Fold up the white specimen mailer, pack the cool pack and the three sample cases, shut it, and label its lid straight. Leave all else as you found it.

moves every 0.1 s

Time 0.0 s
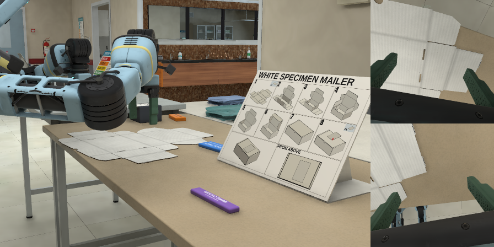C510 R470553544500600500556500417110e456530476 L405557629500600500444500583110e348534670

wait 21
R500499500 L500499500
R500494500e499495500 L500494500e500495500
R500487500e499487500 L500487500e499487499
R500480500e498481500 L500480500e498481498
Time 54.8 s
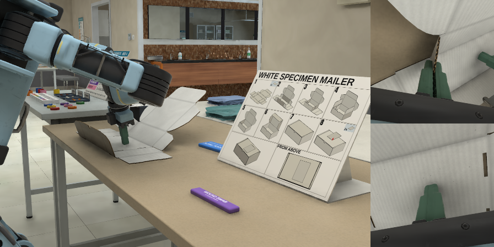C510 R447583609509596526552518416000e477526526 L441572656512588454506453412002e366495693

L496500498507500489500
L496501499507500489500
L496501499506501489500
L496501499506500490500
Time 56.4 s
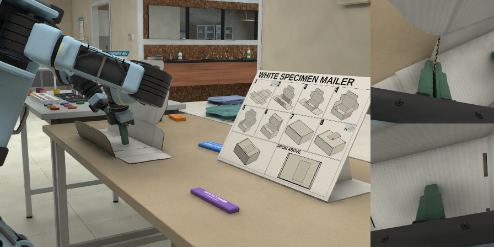C510 R447583609509596526552518416000e477527526 L434573652564575484488489401002e341499700

hold
hold
R500502497499499500500
R501493496500497500514
R501480494501495501508e505485493
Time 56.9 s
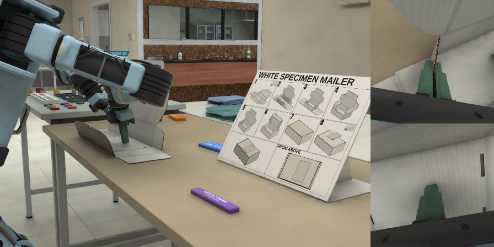C510 R447581608508596526554518418005e478526526 L434573652563576484488489401002e341499700

R502470494501494501509
R503474494503491500500
R505482494504488499503
R507484492505486498500
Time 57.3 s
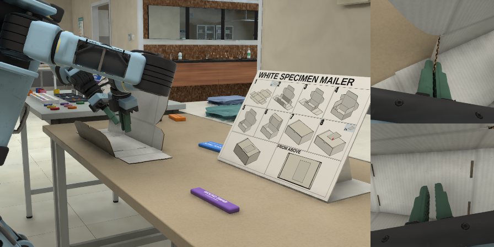C510 R449570605504595532567521429011e480519520 L434573652563576484488489401002e341499700

R508486490506485498500
R509488487506484499500
R511488486507484499504
R512488485507485498500
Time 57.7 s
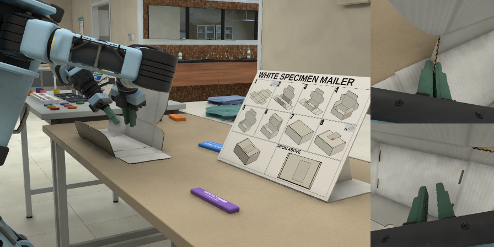C510 R454564600497591542582526449015e481515506 L434573652563576484488489401002e341499700

R512489484506485498503
R512491483506484499500
R512492483506484499503
R512494483506485498500e493490470
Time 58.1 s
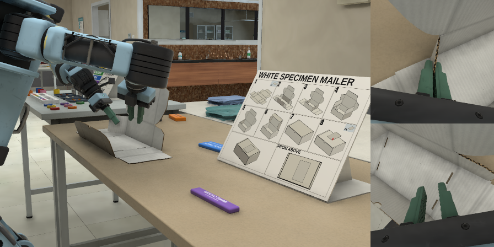C510 R459560592489587549592528473021e480511491 L434573652564576484488489401002e341499700

R512495483506485498500
R511496485506485498500
R510498486507484499506
R510499488508484499500
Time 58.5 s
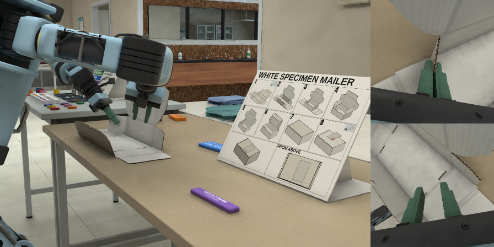C510 R464558585478581554596527498027e476509480 L434573652564576484488489401002e341499700

R511501490508485499504
R514503493508486500500
R517505495509486500503
R521507498510486500500
